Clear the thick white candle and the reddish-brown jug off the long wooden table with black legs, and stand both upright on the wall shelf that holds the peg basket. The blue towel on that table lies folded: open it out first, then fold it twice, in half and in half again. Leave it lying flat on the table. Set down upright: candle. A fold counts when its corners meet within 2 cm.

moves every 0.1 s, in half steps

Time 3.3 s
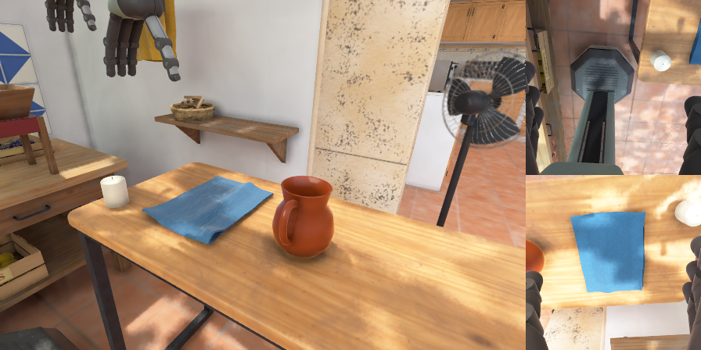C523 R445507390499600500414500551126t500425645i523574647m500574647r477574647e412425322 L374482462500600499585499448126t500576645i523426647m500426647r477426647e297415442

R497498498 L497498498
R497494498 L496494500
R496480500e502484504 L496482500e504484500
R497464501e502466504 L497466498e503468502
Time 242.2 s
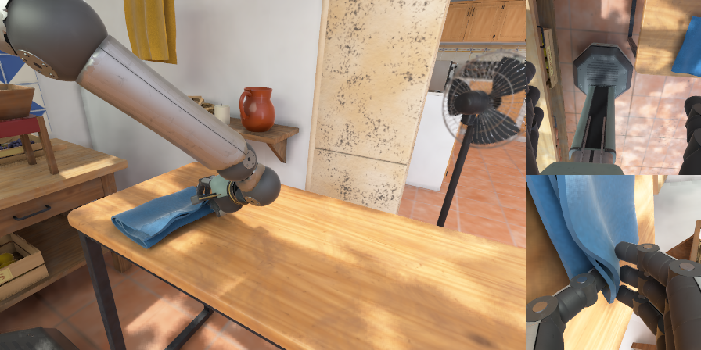C523 R468583411444546569471411536007t500487645i523511646m500511647r477507647e440495343 L374460462500600499585499448126t500576645i523426647m500426647r477426647e297393442

Rt500505500i500495500m500495500r500494500
Rt500506500i500495500m500494500r500494500
Rt500501499i500495500m500493499r500495499
Ri500494500m500492499
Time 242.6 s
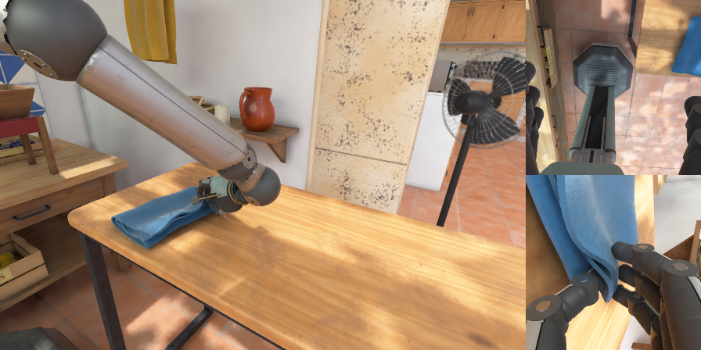C523 R468583411444546569471411536006t500486647i523507648m500510648r477503648e440495343 L374460462500600499585499448126t500576645i523426647m500426647r477426647e297393442

Ri500493499m500491498
R498498499493506508500m500491498
R500498500488514516500t500508497i500498498m500496497r500496498
R502498501486516520500t500511496i500498498m500495497r500495498
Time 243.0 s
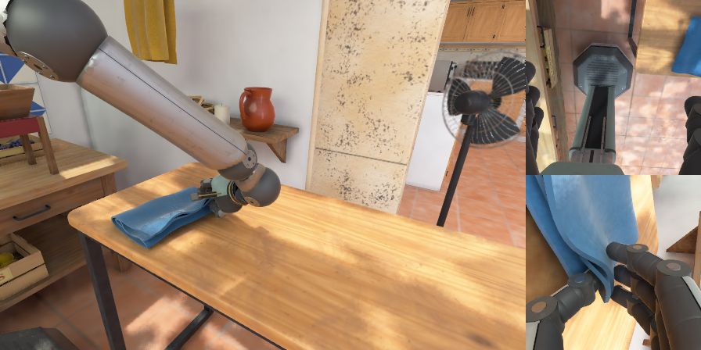C523 R468583411445546570478411541005t500484646i523503647m500506648r477502647e439495343 L374460462500600499585499448126t500576645i523426647m500426647r477426647e297393442

R502498501484516520500
R502498501484516520500
R502498501485516519500
R500500500485516521500
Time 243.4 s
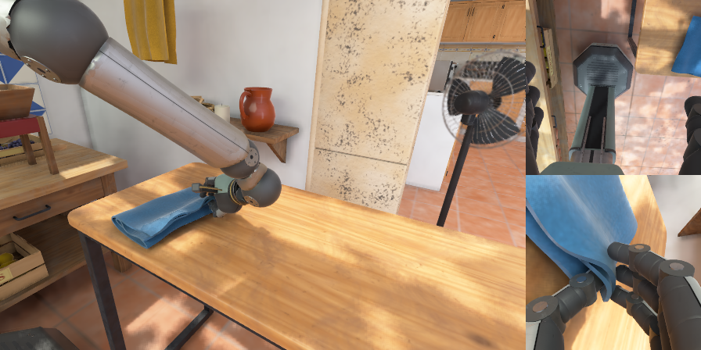C523 R469584411446546570497415553005t500486646i523504647m500508648r477501647e439496343 L374460462500600499585499448126t500576645i523426647m500426647r477426647e297393442

R500498500486514520500
R498498499491508511500
R498498499496504502500
hold
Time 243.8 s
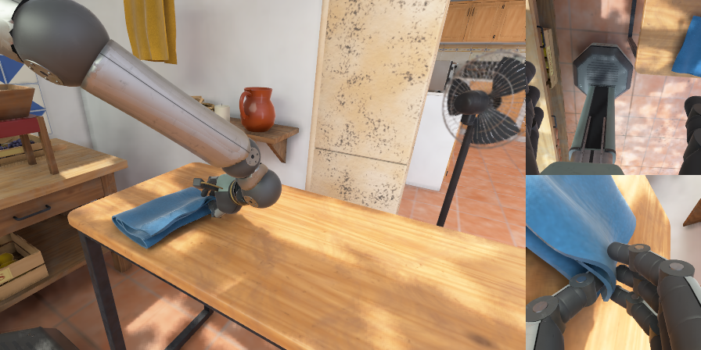C523 R470584411447546571508419559005t500486646i523504647m500508648r477501647e439497344 L374460462500600499585499448126t500576645i523426647m500426647r477426647e297393442

R497496498500500500500
hold
hold
R497496501
Rt500508497i500499499m500496498r500499498
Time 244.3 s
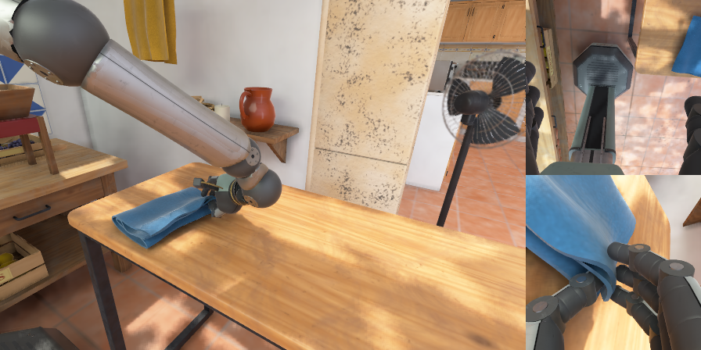C523 R470584411446546571508419558005t500486646i523504647m500508648r477501647e439497344 L374460462500600499585499448126t500576645i523426647m500426647r477426647e297393442

R497494501t500504498i500504499m500501498r500506499
R496492502t500504499i500504500m500500499r500507500
R498492503t500500499i500507500m500503499r500510500
R498492503t500501499m500501499r500507500
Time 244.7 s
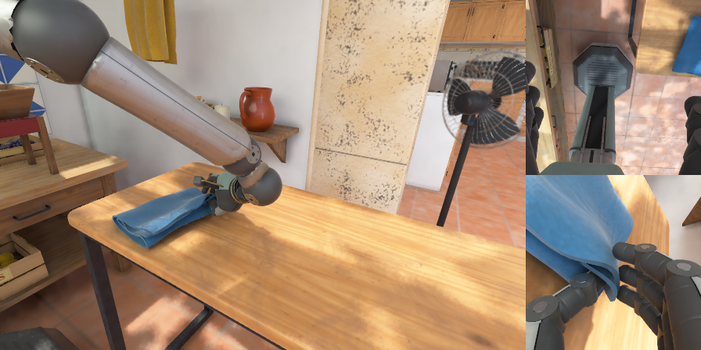C523 R470583412447546571508419559007t500486645i523510647m500511647r477509647e439496344 L374460462500600499585499448126t500576645i523426647m500426647r477426647e297393442

R496492502t500498499i500507500m500504499r500507500
R499492502t500494499i500507500m500508499r500507500
R504492498t500489500i500509500m500512499r500509500
R508496493t500490500i500508500m500509500r500508500
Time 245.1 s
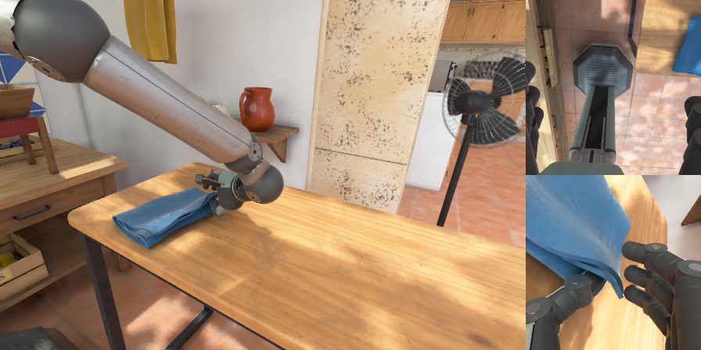C523 R471582412446546571508419559018t500482644i523516646m500517646r477516647e439496345 L374460462500600499585499448126t500576645i523426647m500426647r477426647e297393442

R509498492t500494500m500505500
R511496493498500499500
R515494490494502494500
R520492489489504487500
